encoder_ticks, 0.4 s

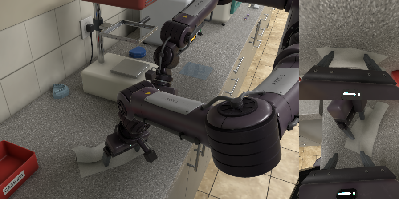R joints 92 2 -108 84 -41 9 -96, 441 197 62, -3 53 -85, 100 3 -1, 70. L joints 87 78 -108 110 -49 -8 89, 478 324 16, 33 -18 -93, 48 88 0, 96. Torso joints 795. Camera 144 852 647, 35 -74 -57, -90 -43 2
3097,2073,817,3006,1587,2149,959,70,3043,2932,819,3298,1495,1959,3063,96,795

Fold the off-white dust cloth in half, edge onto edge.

3097,2072,817,3004,1586,2150,959,70,3039,2926,818,3257,1491,2049,2863,96,795
